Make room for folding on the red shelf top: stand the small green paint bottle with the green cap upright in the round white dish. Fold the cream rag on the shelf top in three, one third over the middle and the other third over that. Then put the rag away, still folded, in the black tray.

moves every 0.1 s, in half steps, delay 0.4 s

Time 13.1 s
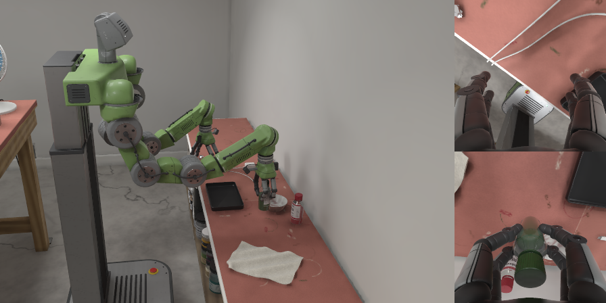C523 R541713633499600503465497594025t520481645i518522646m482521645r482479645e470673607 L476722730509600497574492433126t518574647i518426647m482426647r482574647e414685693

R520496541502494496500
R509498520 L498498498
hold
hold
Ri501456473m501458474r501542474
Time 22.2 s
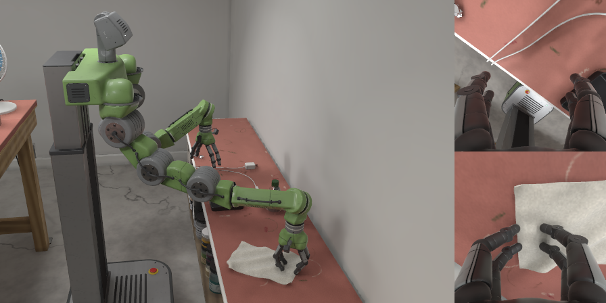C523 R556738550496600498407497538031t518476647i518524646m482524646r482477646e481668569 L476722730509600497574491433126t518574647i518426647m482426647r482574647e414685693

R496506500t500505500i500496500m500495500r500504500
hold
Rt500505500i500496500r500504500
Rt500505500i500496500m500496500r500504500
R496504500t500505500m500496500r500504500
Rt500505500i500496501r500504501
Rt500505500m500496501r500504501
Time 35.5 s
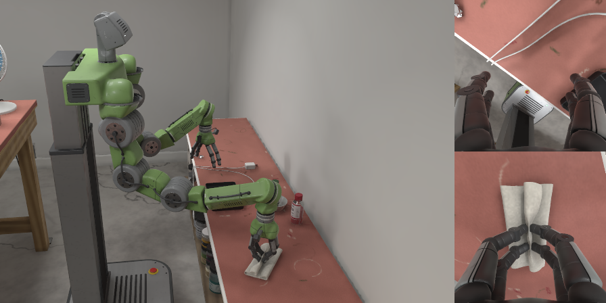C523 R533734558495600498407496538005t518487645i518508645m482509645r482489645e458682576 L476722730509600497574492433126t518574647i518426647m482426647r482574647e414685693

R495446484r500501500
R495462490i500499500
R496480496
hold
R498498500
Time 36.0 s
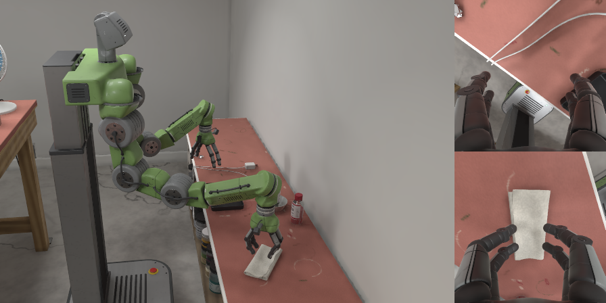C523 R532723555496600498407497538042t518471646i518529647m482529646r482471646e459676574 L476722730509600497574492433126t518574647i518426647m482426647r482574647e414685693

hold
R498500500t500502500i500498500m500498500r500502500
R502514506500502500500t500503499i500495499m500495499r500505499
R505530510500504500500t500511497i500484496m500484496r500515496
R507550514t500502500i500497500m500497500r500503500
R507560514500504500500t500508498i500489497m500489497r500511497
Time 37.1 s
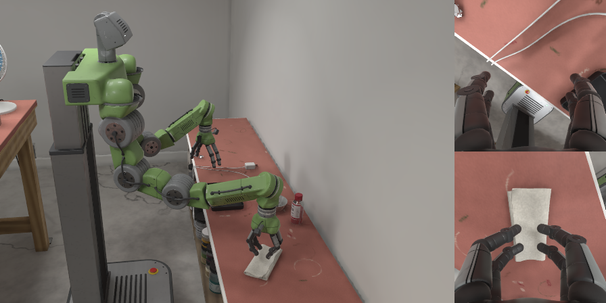C523 R534731557494600498409495540022t518480645i518518644m482518644r482482644e459681575 L476722730509600497574492433126t518574647i518426647m482426647r482574647e414685693

hold
Rr500498500
Rt500498501i500502501
Rt500502500i500499500m500498500r500502500
Rt500504500i500496500m500496500r500504500
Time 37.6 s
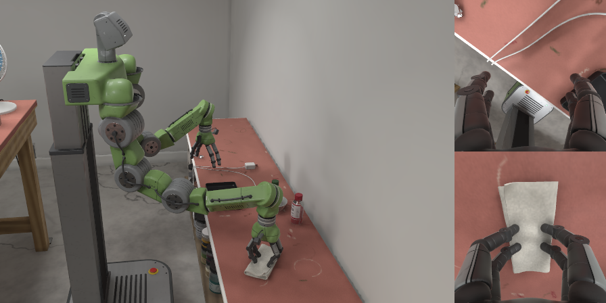C523 R534737558495600498409496541034t518475646i518525646m482525646r482476646e459683576 L476722730509600497574492433126t518574647i518426647m482426647r482574647e414685693

R496506500t500505500
Rt500505500i500496500m500496500r500504500
Rt500505500i500496500m500496500r500504500
Rt500505500i500496500
R498506500t500505500i500496500m500496500r500504500
Rt500505500i500496500m500496500r500504500
Rt500505500i500496500
Rt500505500i500496500m500496500r500504500
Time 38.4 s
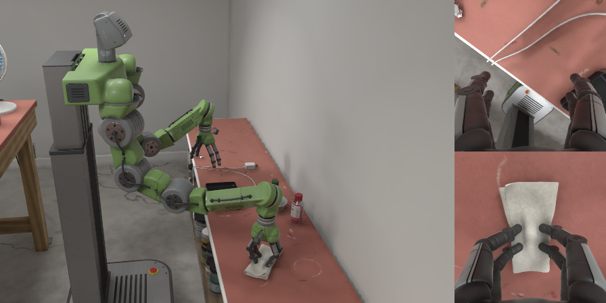C523 R534737558495600498409497541024t518481647i518521646m482521646r482480646e459683576 L476722730509600497574492433126t518574647i518426647m482426647r482574647e414685693

Rt500505500i500496501m500496501r500504501
Rt500505500i500496501
Rt500505500i500495500m500496500r500504500
Rt500506500i500494500m500494500r500506500
Rt500506500i500493500
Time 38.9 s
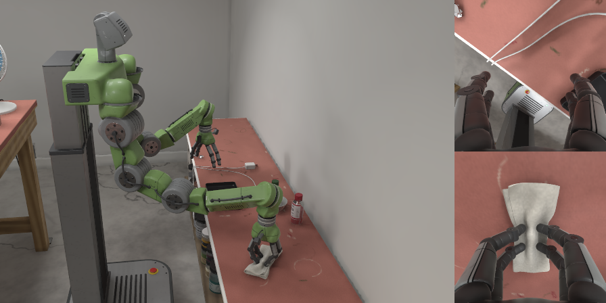C523 R534737558495600498409497541014t518487647i518517646m482517646r482485646e459683576 L476722730509600497574492433126t518574647i518426647m482426647r482574647e414685693

Rt500502499i500498499m500494500r500506500
Rm500493499r500507499
Rm500492499r500507499
Ri500497499m500496499r500503499
R496506500t500515493i500477490m500477488r500522488
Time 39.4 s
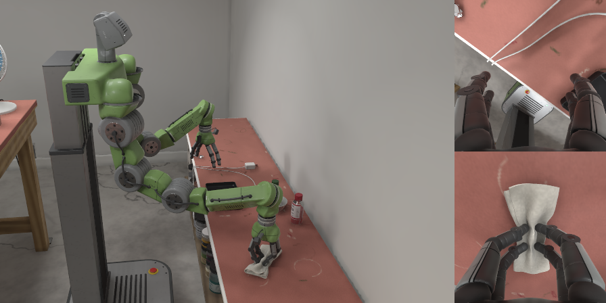C523 R534736558495600498409497541008t518492648i518516648m482513648r482489647e459683576 L476722730509600497574491433126t518574647i518426647m482426647r482574647e414685693

R496490500t500527484i500461477m500461474r500538474
R496470500t500533477i500453465m500453462r500546462
R493438510i500455466m500454463
R487418523i500456467r500544464
R479434555500496500500m500455464
R474462585500492500500
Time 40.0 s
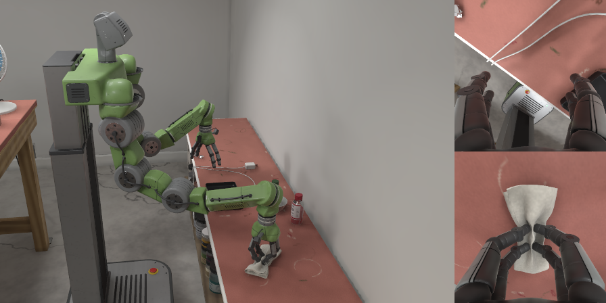C523 R534734558495600499409496541001t518495646i518512646m482510647r482493646e459682576 L476722730509600497574492433126t518574647i518426647m482426647r482574647e414685693

R469482602500486502500
R466488606500484502500
R466494606500482502500
R468496604502482502500
R468496604502482502500
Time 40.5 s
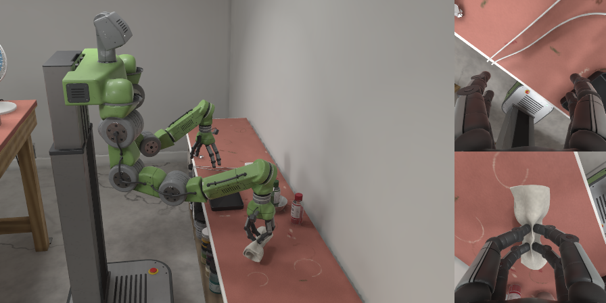C523 R529721574496600498407497536001t518495646i518512646m482510646r482493646e454678582 L476722730509600497574492433126t518574647i518426647m482426647r482574647e414685693

R467494602502482500500
R465492602502482500500
R463492602502482500500
R465492600500482500500
R467492600500482500500
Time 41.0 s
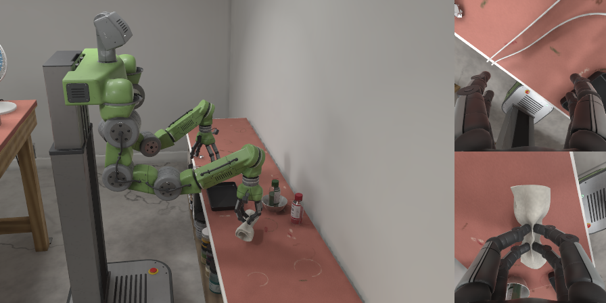C523 R521720601496600497402497521001t518495646i518511646m482510646r482493646e447679591 L476722730509600497574492433126t518574647i518426647m482426647r482574647e414685693

R467492600502482502500
R467492600502482502500
R467494598502482500500
R467496598502482500500
R467496594502482500500
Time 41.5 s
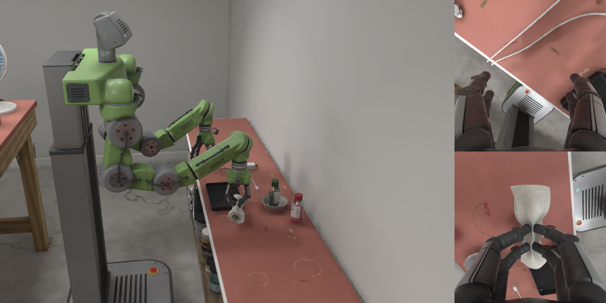C523 R512718628496600496400497505000t519495646i518511646m482510646r482493646e444679599 L476722730509600497574492433126t518574647i518426647m482426647r482574647e414685693

R469494589502482500500
R476494569502486500500
R484494545502488500500
R491498520
hold
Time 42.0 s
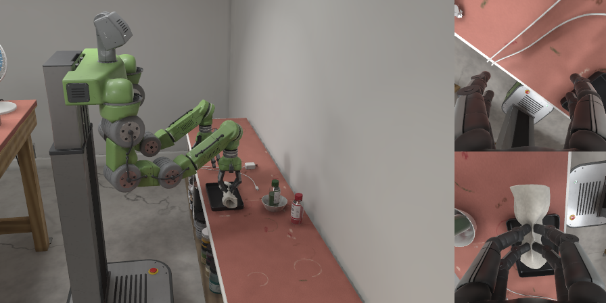C523 R504717654496600495401496489000t519495645i518511646m482510646r482493646e445677610 L476722730509600497574492433126t518574647i518426647m482426647r482574647e414685693

R500498498
hold
hold
hold
Re492480494
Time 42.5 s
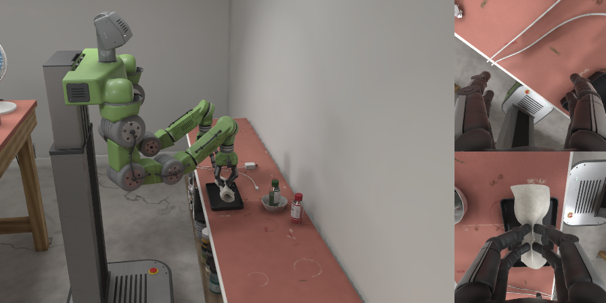C523 R502716660497600496401496484000t519495645i518511646m482510646r482493646e445677613 L476722730509600497574492433126t518574647i518426647m482426647r482574647e414685693

R498500500
R497504512
R495514526
R494524540500498498500
R492534546
R494544540
R495552528
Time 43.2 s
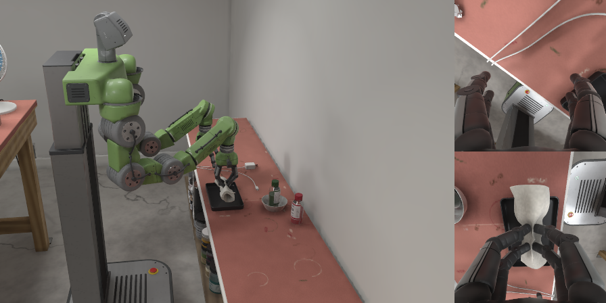C523 R502717662496600496401496484000t519495645i518511646m482510646r482493646e446677614 L476722730509600497574492433126t518574647i518426647m482426647r482574647e414685693

R495552514502498500500
R496548504
R498536498
R500528496
R500514498
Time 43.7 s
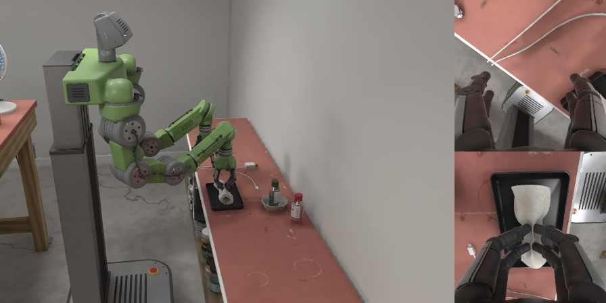C523 R500728671497600495402496483000t519495645i518511646m482510646r482493646e446683619 L476722730509600497574492433126t518574647i518426647m482426647r482574647e414685693

hold
hold
R498506496
Rt499530479i500457469m500456466r500543466
R496504496t499517488i500470481m500469479r500529480
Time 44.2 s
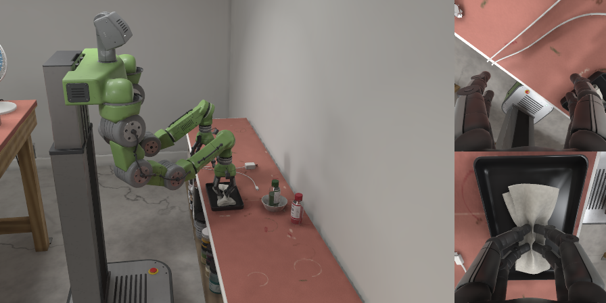C523 R500735672497600496402496483000t519495645i518511645m482510646r482493646e446685618 L476722730509600497574491433126t518574647i518426647m482426647r482574647e414685693

R496500496t499490499i500500497m500500496r500497497
Rt499470501i500524501m500525500r500472501
R498496498t500467501i500529501m500530500r500467501
R498480500t500472501i500529502m500530501r500467501
R498464500t500490500i500513500m500514500r500485500
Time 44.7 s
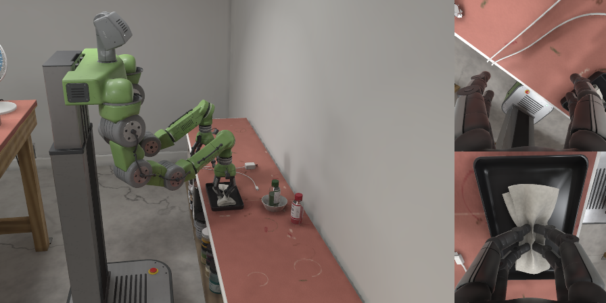C523 R500735671497600496402496482002t519493645i518511645m482510646r482492645e446686618 L476722730509600497574491433126t518574647i518426647m482426647r482574647e414685693

R498444498m500504500r500497500
R496428498t500502501i500499501m500499501
R496420498
R496422498t500501500i500499500
R498438498
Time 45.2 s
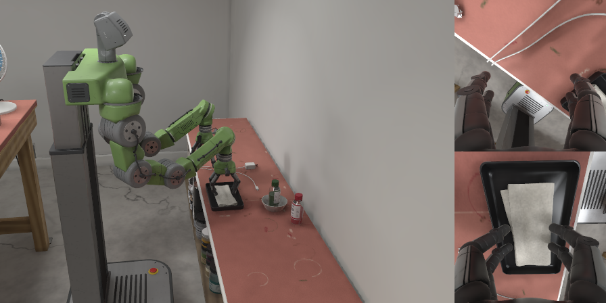C523 R500729671497600496402496482063t518460646i518539646m482540646r482460646e446683619 L476722730509600497574491433126t518574647i518426647m482426647r482574647e414685693

R498456498
R500478498
hold
hold
R498498498
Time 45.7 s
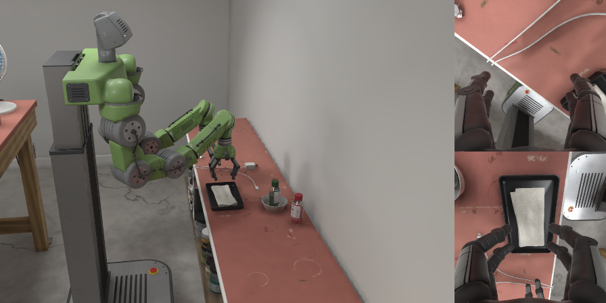C523 R500712671497600496402496482060t518462646i518538646m482538647r482462647e447673620 L476722730509600497574491433126t518574647i518426647m482426647r482574647e414685693

hold
hold
hold
hold
hold
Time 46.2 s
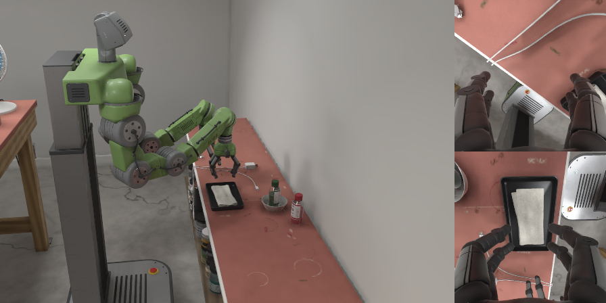C523 R500711671497600496402496482060t518462646i518538646m482538647r482462647e447672620 L476722730509600497574491433126t518574647i518426647m482426647r482574647e414685693

hold
hold
hold
hold
hold
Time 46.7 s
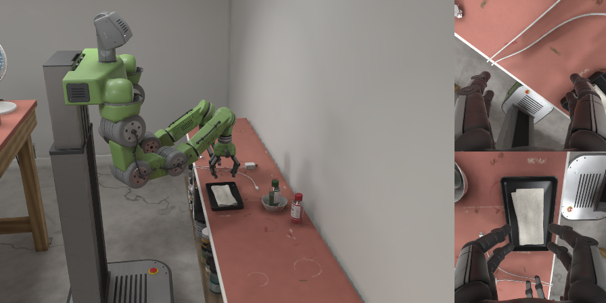C523 R500711671497600496402496482060t518462646i518538646m482538647r482462647e447672620 L476722730509600497574491433126t518574647i518426647m482426647r482574647e414685693

done
